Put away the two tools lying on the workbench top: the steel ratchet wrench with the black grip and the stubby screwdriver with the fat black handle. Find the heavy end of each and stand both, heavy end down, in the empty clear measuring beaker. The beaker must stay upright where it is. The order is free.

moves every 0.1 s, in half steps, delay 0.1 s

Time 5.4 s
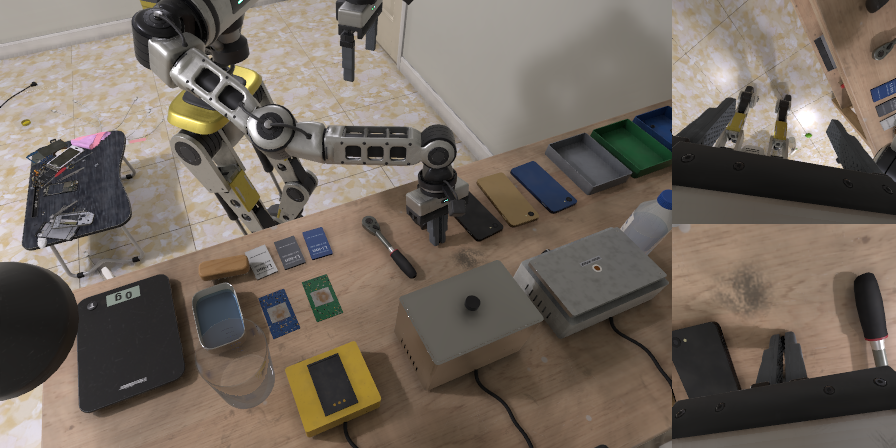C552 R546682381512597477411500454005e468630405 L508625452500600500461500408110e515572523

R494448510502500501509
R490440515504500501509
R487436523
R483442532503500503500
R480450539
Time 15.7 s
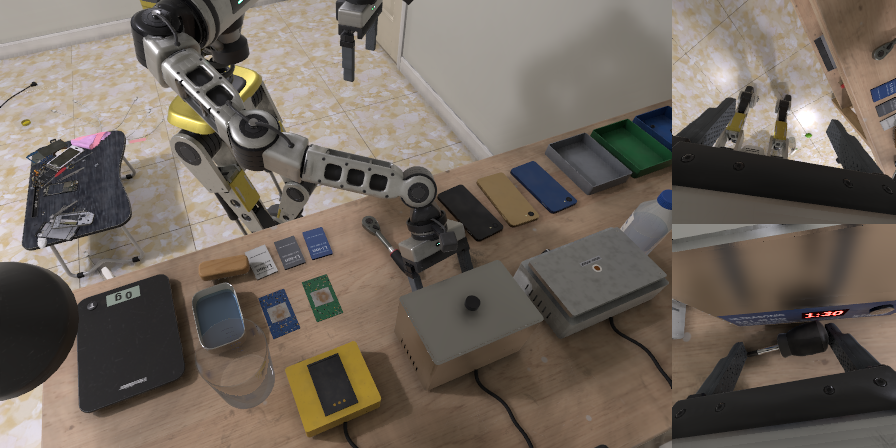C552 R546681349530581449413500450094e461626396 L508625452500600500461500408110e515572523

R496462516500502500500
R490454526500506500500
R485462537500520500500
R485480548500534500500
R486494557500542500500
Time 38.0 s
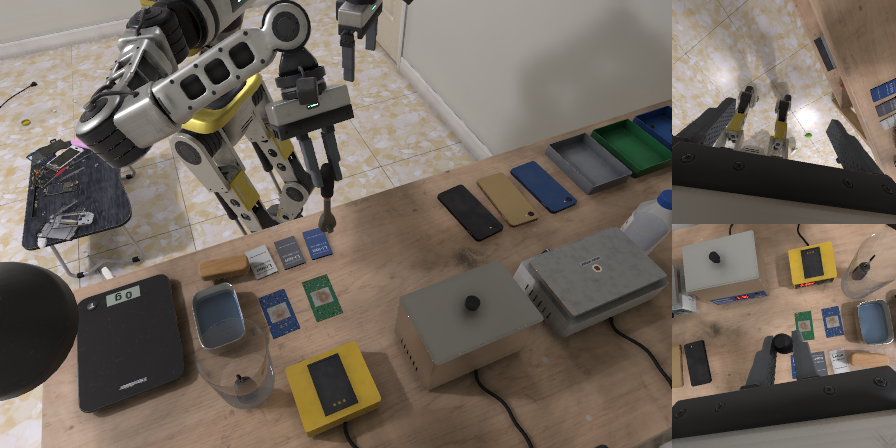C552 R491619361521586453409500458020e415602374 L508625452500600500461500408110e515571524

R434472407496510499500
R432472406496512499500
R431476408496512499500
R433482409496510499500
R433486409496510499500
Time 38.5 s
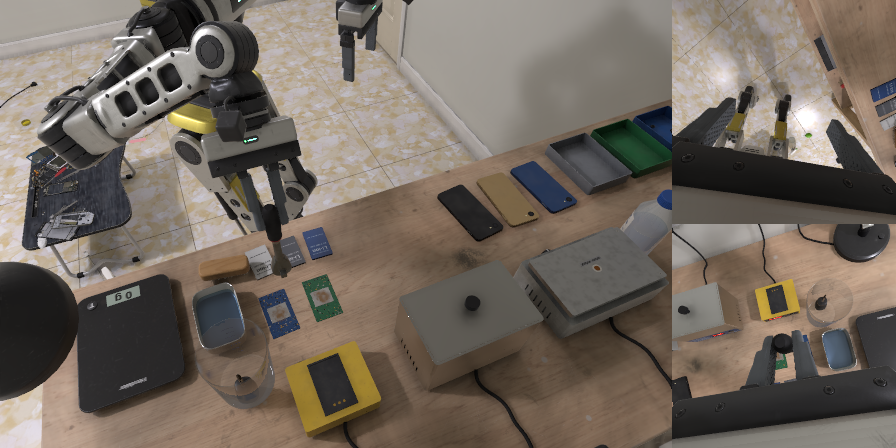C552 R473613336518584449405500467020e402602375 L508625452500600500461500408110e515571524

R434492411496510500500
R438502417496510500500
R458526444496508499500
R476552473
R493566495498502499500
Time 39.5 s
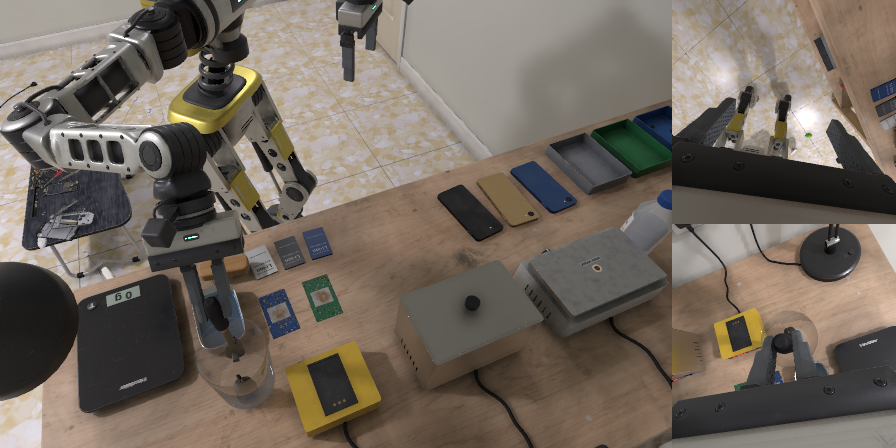C552 R456633315514580441403500476020e385606379 L508625452500600500461500408110e515571523

R501554509490500498500e482508508
R498536510490500498500
R496524509491500496500
R495518507493500497500
R497516507494500500500
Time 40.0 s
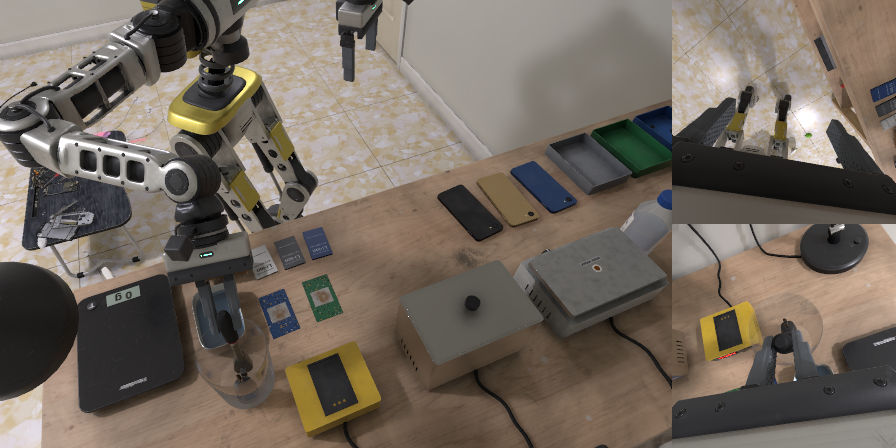C552 R456646317516574434403500476020e380606381 L508624452500600500461500408110e515572524

R500508504
R499504502498500499500
hold
hold
hold
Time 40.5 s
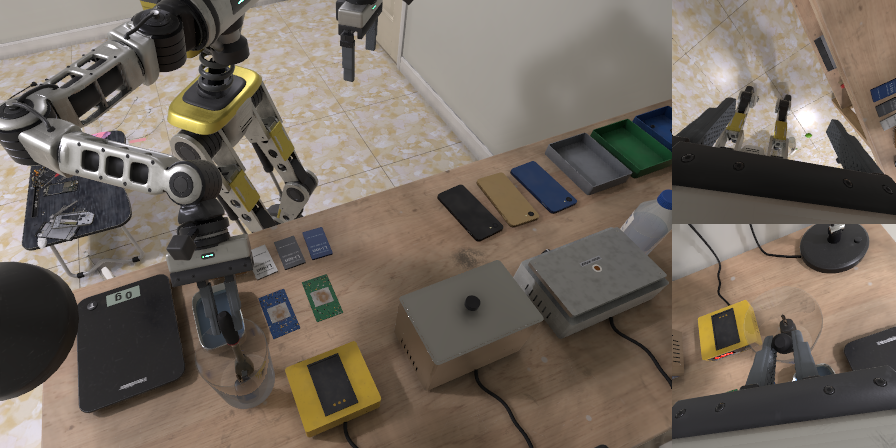C552 R455649318517572432403500476020e379606381 L508625452500600500461500408110e515572524

R500500500500500500516
hold
hold
hold
R499498502
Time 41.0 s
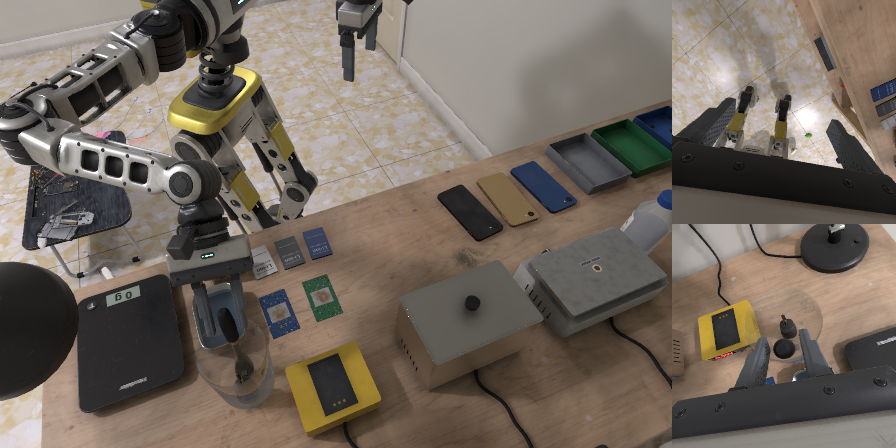C552 R455649318517571432403500476036e379606381 L508625452500600500461500408110e515572523

R498492506
R497484514
R494474526
R490464535500500500507
R487456542e479502509
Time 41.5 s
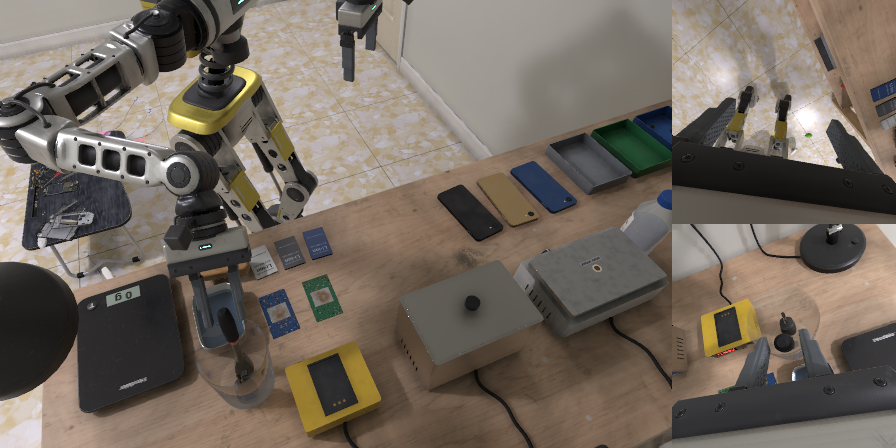C552 R454644322517571432403500476039e376605383 L508625452500600500461500408110e515572523

R486452551500500500517
R483450558
R481452559500500500515
R478454556
R482462545499500502505
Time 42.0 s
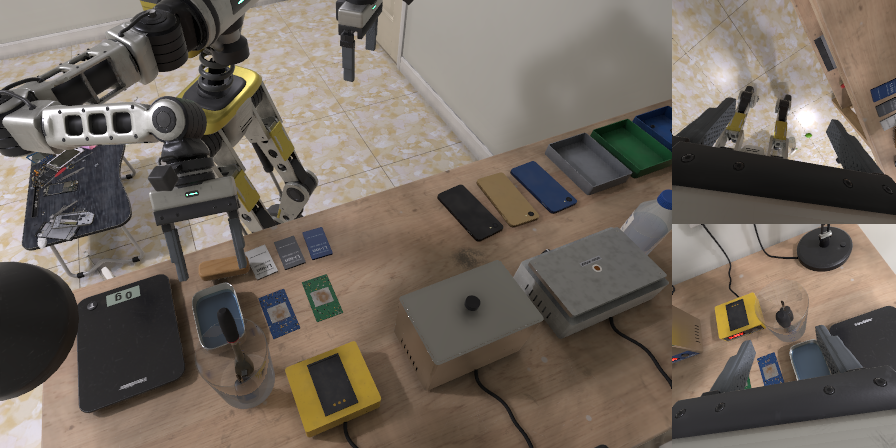C552 R450632337517571432403501476075e370605386 L508625452500600500461500408110e515572523

R488474530e496506500
R496486516
hold
R499502502
hold
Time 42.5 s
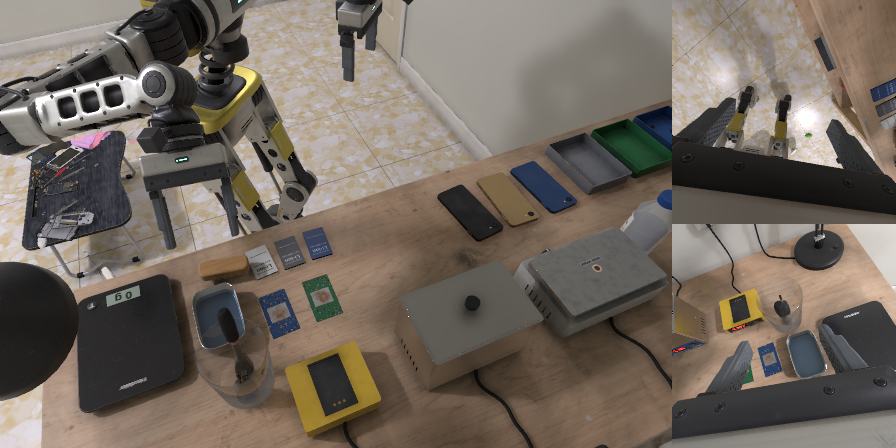C552 R448627342517571432403500476080e369606387 L508625452500600500461500408110e515572523

hold
hold
hold
hold
hold
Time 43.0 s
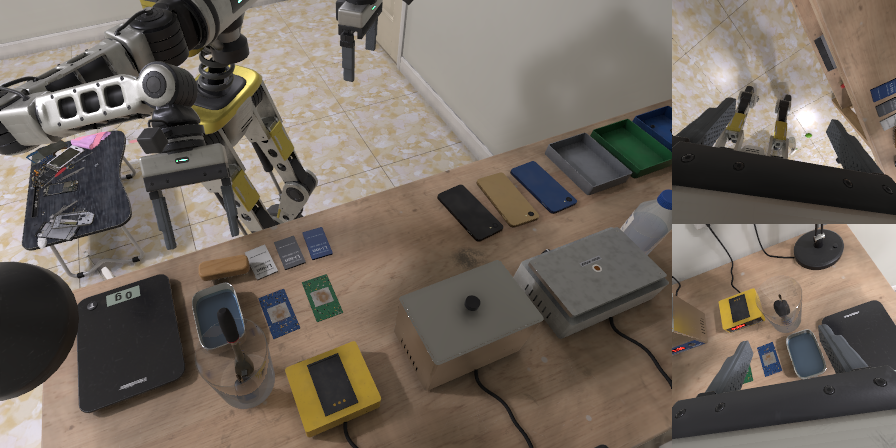C552 R448627342517571432403500476080e369606387 L508625452500600500461500408110e515572523

hold
hold
hold
hold
hold
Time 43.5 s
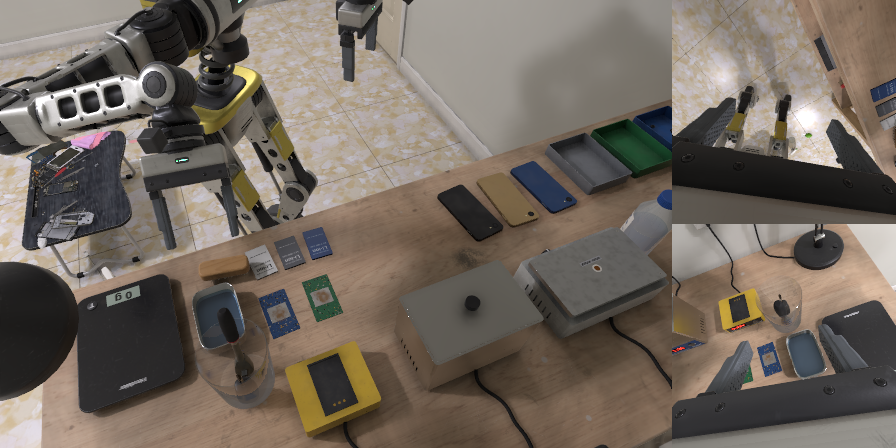C552 R448627342517571432403500476080e369606387 L508625452500600500461500408110e515572524

done
